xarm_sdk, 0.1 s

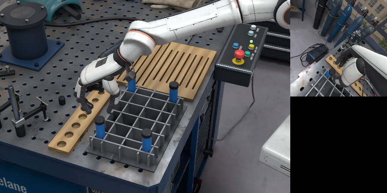R 621 475 175, 0 0 -100, 86 51 0, 45, tips 21 33 177, 34 99 178, 9 99 178, -14 58 93, -30 55 85. Base. Camera -189 1246 1129, 49 -60 -63, -78 -63 0
arm.set_servo_cartesian([621.1, 475.0, 175.5, -179.9, 0.1, 120.5])
arm.set_gripper_position(281)
arm.move_thumb(20.8, 33.0, 176.8)
arm.move_index(33.5, 99.4, 178.3)
arm.move_middle(8.7, 99.3, 177.7)
arm.move_ring(-14.1, 57.5, 92.5)
arm.move_little(-30.3, 55.2, 84.7)
base.move(0.0, 0.0, 0.0)

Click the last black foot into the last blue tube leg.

arm.set_servo_cartesian([612.4, 473.1, 196.3, -179.7, 0.2, 120.6])
arm.move_thumb(21.0, 33.1, 176.8)
arm.move_middle(8.7, 99.1, 177.6)
arm.move_ring(-14.2, 57.6, 93.8)
arm.move_little(-29.9, 55.2, 84.7)
base.move(-0.2, -0.1, 0.0)
